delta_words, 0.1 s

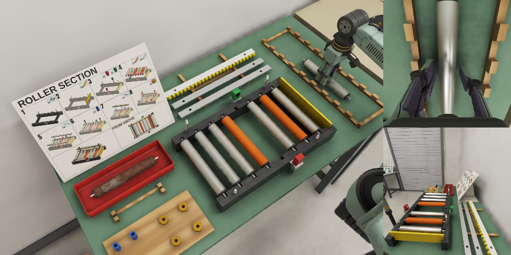R 497 932 838, 0 100 0, 84 0 55, 46. Base. Camera 1815, -1 84 55, 100 2 0

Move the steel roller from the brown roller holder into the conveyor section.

R down 10 near 1 tipaway 0 B500500500
